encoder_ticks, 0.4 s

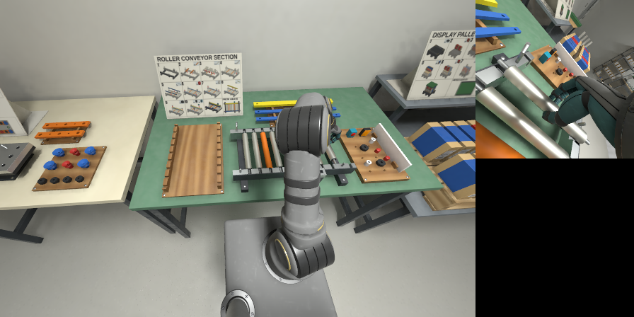R joints -14 33 -44 100 -18 42 80, 461 -253 903, 0 0 -100, 0 -100 0, 20, tips 13 23 104, 20 56 105, 5 56 105. Torso joints 505. Base. Camera 12 153 1466, 57 -4 -82, -7 -100 0
1884,2425,1548,3187,1848,2521,2960,20,13,23,104,20,56,105,5,56,105,505,0,0,2048

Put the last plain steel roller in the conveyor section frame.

1888,2435,1548,3192,1849,2507,2965,6,14,35,101,19,50,104,5,50,103,505,0,0,2048
